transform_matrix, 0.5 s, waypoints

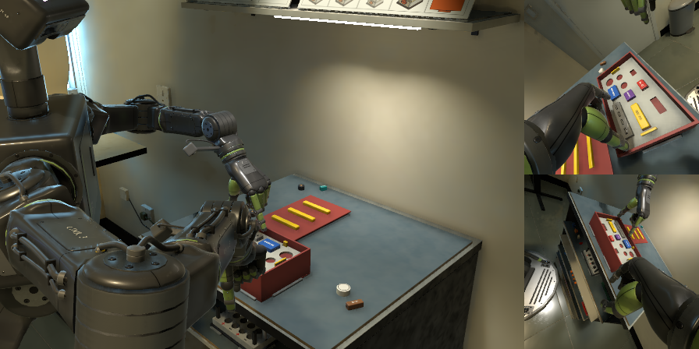R 322 -144 105, 1 0 -100, 37 93 0, 24, tips 15 20 124, 15 74 125, 7 44 74, -10 40 66, -22 39 60. L 410 151 93, 0 -1 -100, -50 86 -1, 64, tips 15 8 124, 15 -100 126, 6 -43 71, -10 -41 61, -21 -39 55. Base. Camera 202 -884 640, 21 90 -38, 97 -24 -2
right matrix: -0.930 0.367 0.006 0.322 0.367 0.930 0.002 -0.144 -0.004 0.004 -1.000 0.105; gripper: 0.024; thumb: 0.015 0.020 0.124; index: 0.015 0.074 0.125; middle: 0.007 0.044 0.074; ring: -0.010 0.040 0.066; little: -0.022 0.039 0.060
left matrix: -0.863 -0.505 -0.002 0.410 -0.505 0.863 -0.012 0.151 0.008 -0.009 -1.000 0.093; gripper: 0.064; thumb: 0.015 0.008 0.124; index: 0.015 -0.100 0.126; middle: 0.006 -0.043 0.071; ring: -0.010 -0.041 0.061; little: -0.021 -0.039 0.055
base: 0.000 0.000 0.000

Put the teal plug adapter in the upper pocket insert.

right matrix: -0.930 0.367 0.005 0.322 0.367 0.930 0.003 -0.144 -0.004 0.005 -1.000 0.105; thumb: 0.015 0.019 0.124; little: -0.021 0.039 0.059
left matrix: -0.771 -0.636 -0.003 0.448 -0.636 0.771 -0.012 0.187 0.010 -0.007 -1.000 0.108; gripper: 0.042; thumb: 0.015 -0.009 0.125; index: 0.015 -0.085 0.126; middle: 0.006 -0.043 0.074; ring: -0.010 -0.040 0.066; little: -0.021 -0.039 0.059
